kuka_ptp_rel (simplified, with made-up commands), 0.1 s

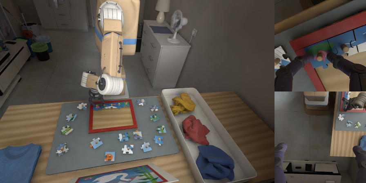R joints 164 -20 -132 72 7 83 147, 279 54 616, 0 0 -100, 0 100 0, 126, tips 0 -74 146, 0 74 147. L joints 2 50 -56 114 -55 -57 98, 139 288 43, 3 -1 -100, -94 33 -3, 25, tips 0 21 146, 0 -21 147. Torso joints 669. Base. Camera 59 970 805, -21 -71 -68, -98 19 10

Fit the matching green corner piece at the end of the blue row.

L: GRIP(33.5)
